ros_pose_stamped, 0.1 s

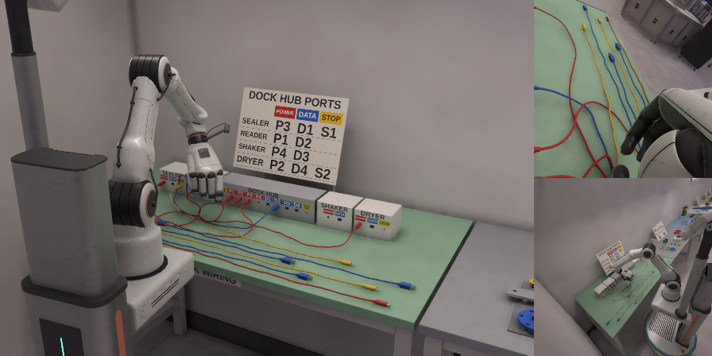R 537 9 78, 4 -3 -100, -76 -66 -1, 5, tips 24 47 155, 25 86 157, 9 61 105, -14 57 94, -30 56 85. Base. Camera -1079 -851 831, 87 36 -35, 38 -92 -1
pose: {position: {x: 0.5369, y: 0.0094, z: 0.0783}, orientation: {x: 0.909, y: -0.415, z: 0.027, w: 0.006}}
gripper: {position: 0.0053}
thumb: {thumb_x: 0.0241, thumb_y: 0.0471, thumb_z: 0.1549}
index: {index_x: 0.0251, index_y: 0.0861, index_z: 0.1565}
middle: {middle_x: 0.0093, middle_y: 0.0614, middle_z: 0.1046}
ring: {ring_x: -0.0137, ring_y: 0.0570, ring_z: 0.0940}
little: {little_x: -0.0303, little_y: 0.0556, little_z: 0.0845}
base: {forward: 0.0000, left: 0.0000, turn_left: 0.000}

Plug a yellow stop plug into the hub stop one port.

pose: {position: {x: 0.5189, y: -0.0465, z: 0.0794}, orientation: {x: 0.880, y: -0.474, z: 0.021, w: 0.012}}
gripper: {position: 0.0050}
thumb: {thumb_x: 0.0238, thumb_y: 0.0479, thumb_z: 0.1546}
index: {index_x: 0.0248, index_y: 0.0859, index_z: 0.1565}
middle: {middle_x: 0.0092, middle_y: 0.0615, middle_z: 0.1049}
ring: {ring_x: -0.0138, ring_y: 0.0570, ring_z: 0.0941}
little: {little_x: -0.0300, little_y: 0.0556, little_z: 0.0846}
base: {forward: 0.0001, left: 0.0000, turn_left: 0.000}
